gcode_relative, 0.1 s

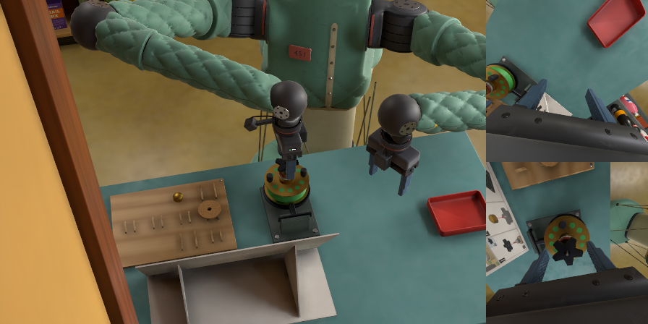R 624 -27 155, 0 0 -100, -94 -34 1, 73. L 689 214 203, 0 0 -100, 62 79 0, 75. Camera 1808 104 1514, -65 -13 -75, -16 99 -4

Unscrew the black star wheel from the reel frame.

T1 G91 G1 X-0.1 Y0.4 Z-1.9 A0.0 B0.0 C0.0 S68.2
